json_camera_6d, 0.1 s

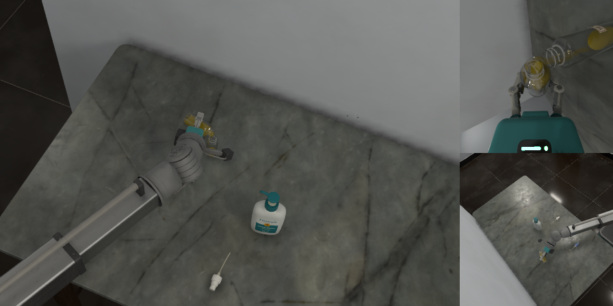R -81 -75 1554, 12 -52 84, -23 81 53, 35. Camera 1379, 7 -52 -85
{"arm": {"position": [-0.081, -0.075, 1.554], "rotation": [0.966, 0.259, 0.024, -0.231, 0.813, 0.535], "gripper": 0.035}}

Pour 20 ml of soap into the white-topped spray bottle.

{"arm": {"position": [-0.081, -0.075, 1.554], "rotation": [0.966, 0.259, 0.024, -0.232, 0.814, 0.532], "gripper": 0.025}}
